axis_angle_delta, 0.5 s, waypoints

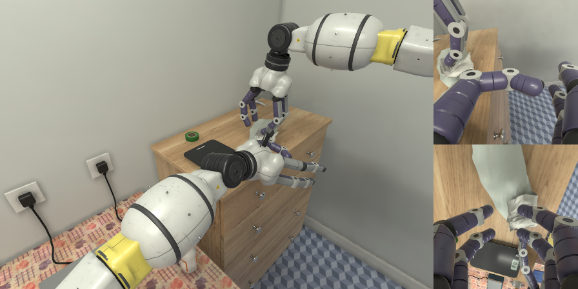R 935 -521 1044, 18 6 -98, -94 -30 -19, 50, tips 30 -38 235, 29 38 234, -29 38 235, -29 -37 235. L 750 -471 1000, 16 -93 -34, -98 -12 -13, 65, tips 29 125 233, 29 35 156, -29 -117 235, -29 117 235. Camera 308 116 1485, 71 -47 -52, -57 -82 -2

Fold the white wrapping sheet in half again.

right position: -0.1 -0.5 3.0; rotation: 0.45 -0.89 0.10 1.1; gripper: 5.2; thumb: 0.0 0.0 0.0; index: 0.0 0.0 0.0; middle: 0.0 0.1 0.0; ring: 0.0 0.0 0.0
left position: 0.0 0.0 0.0; gripper: 6.5; thumb: 0.0 -0.1 0.0; index: 0.0 0.0 0.0; ring: 0.0 0.0 0.0
